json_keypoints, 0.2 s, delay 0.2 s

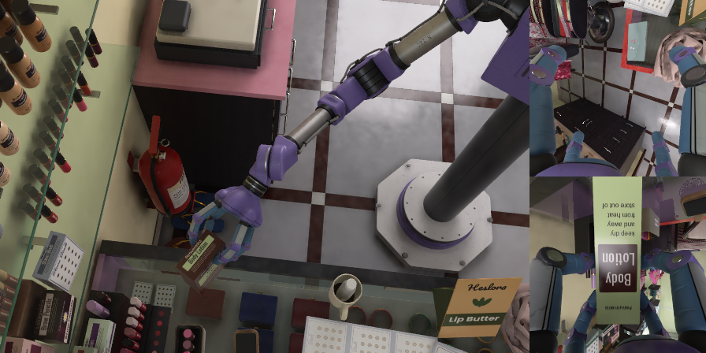R 859 -505 187, 93 -5 -36, 30 69 66, 78, tips 0 -50 178, 49 3 177, 4 48 177, -46 -4 177. L 474 416 483, 54 20 -82, -13 -94 -31, 195, tips 0 110 179, 110 0 179, 0 -110 179, -110 0 179. Camera 1099 -205 1555, -33 -20 -92, -57 82 2
{"right": {"points": [747.7, -498.8, 230.2, 844.8, -539.1, 154.4, 873.9, -471.2, 219.2], "thumb": [0.0, -50.0, 177.8], "index": [48.5, 2.6, 177.4], "middle": [4.2, 47.9, 177.1], "ring": [-45.7, -3.5, 176.9]}, "left": {"points": [409.2, 392.8, 580.7, 460.4, 314.8, 449.2, 487.8, 517.8, 515.9], "thumb": [0.0, 109.8, 178.8], "index": [109.9, 0.0, 178.8], "middle": [0.0, -109.9, 178.8], "ring": [-109.9, 0.0, 178.8]}}

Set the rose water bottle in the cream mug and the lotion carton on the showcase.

{"right": {"points": [701.7, -452.6, 229.4, 807.9, -458.2, 160.0, 814.6, -396.3, 215.1], "thumb": [1.0, -29.0, 169.8], "index": [23.5, -16.5, 166.4], "middle": [-16.8, 22.9, 166.1], "ring": [-22.7, 16.5, 166.8]}, "left": {"points": [408.9, 392.8, 580.7, 460.2, 315.0, 449.1, 487.4, 517.9, 516.1]}}
